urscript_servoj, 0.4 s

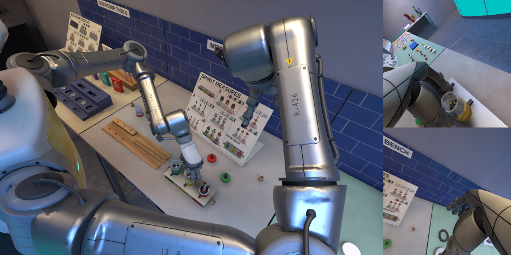R joints 77 63 -36 105 -109 99 -129, 601 -207 500, 0 0 -100, 100 0 0, 104, tips 9 -10 133, 25 112 135, 7 113 135, -11 113 131. L joints 69 38 -98 117 48 -33 22, 476 -47 97, 1 0 -100, -7 100 0, 32, tips 14 -25 134, 26 -74 135, 7 -72 135, -11 -46 61. Torso joints 869. Base. Camera 226 -494 892, 35 60 -72, 87 -49 1
servoj([1.3386, 1.1070, -0.6272, 1.8345, -1.9090, 1.7314, -2.2583]) # right
rq_move(0) # right
set_thumb([0.009, -0.010, 0.133]) # right
set_index([0.025, 0.112, 0.135]) # right
set_middle([0.007, 0.113, 0.135]) # right
set_ring([-0.011, 0.113, 0.131]) # right
servoj([1.2059, 0.6690, -1.7100, 2.0340, 0.8451, -0.5753, 0.3768]) # left
rq_move(176) # left
set_thumb([0.014, -0.025, 0.134]) # left
set_index([0.026, -0.074, 0.135]) # left
set_middle([0.007, -0.072, 0.135]) # left
set_ring([-0.011, -0.046, 0.061]) # left
set_torso([0.869])
set_base([0.000, 0.000, 0.0000])

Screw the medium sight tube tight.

servoj([1.3459, 1.1034, -0.6281, 1.8296, -1.9074, 1.7364, -2.2589]) # right
servoj([1.4520, 0.5867, -1.8137, 1.9000, 1.7537, -0.4698, -0.6294]) # left
rq_move(213) # left
set_thumb([0.015, -0.048, 0.128]) # left
set_index([0.024, -0.061, 0.133]) # left
set_middle([0.006, -0.063, 0.132]) # left
set_ring([-0.011, -0.046, 0.060]) # left
set_torso([0.867])
set_base([0.000, 0.000, 0.0007])
